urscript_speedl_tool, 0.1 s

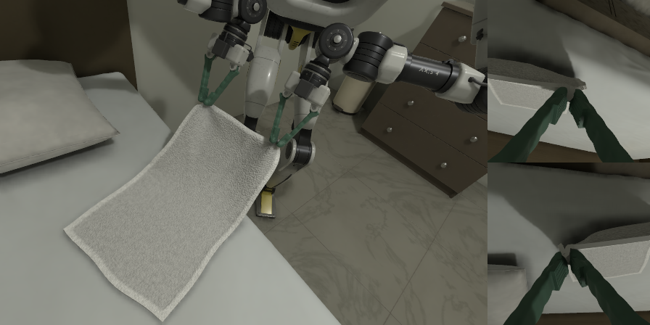R -29 383 592, -29 88 -38, 83 2 -56, 3. L 165 385 468, -30 85 -43, 83 1 -56, 3. Camera 562, 14 71 69, 98 -20 0

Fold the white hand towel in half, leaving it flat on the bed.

speedl(in_tool([-0.140, 0.004, 0.114, -0.05, -0.15, 0.04]), a=5) # right
rq_move(255) # right
speedl(in_tool([-0.131, 0.001, 0.126, 0.05, -0.15, 0.01]), a=5) # left
rq_move(255) # left
